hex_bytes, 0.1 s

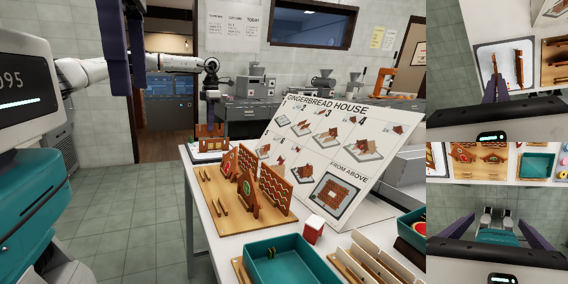R -134 20 339, 0 100 0, 16 0 -99, 128. L -9 231 841, -1 100 0, 27 0 -96, 5. Camera 1193, 1 33 94, 100 -2 0

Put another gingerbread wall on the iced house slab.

8008008008008008000008007F9827800800800F48
